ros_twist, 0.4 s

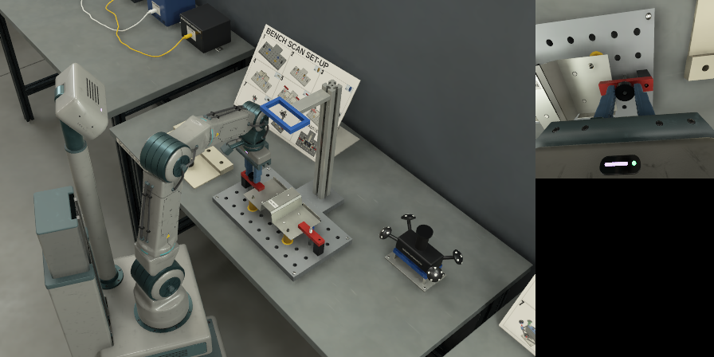R 392 240 93, 0 0 -100, -36 93 0, 29. Base. Camera 4 -1141 1504, 21 68 -70, 96 -28 2

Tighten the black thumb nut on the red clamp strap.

twist: {linear: {x: 0.000, y: 0.000, z: 0.000}, angular: {x: 0.00, y: 0.00, z: -0.31}}
gripper: {position: 0.000}
cmd_vel: {linear: {x: 0.000, y: 0.000}, angular: {z: 0.000}}
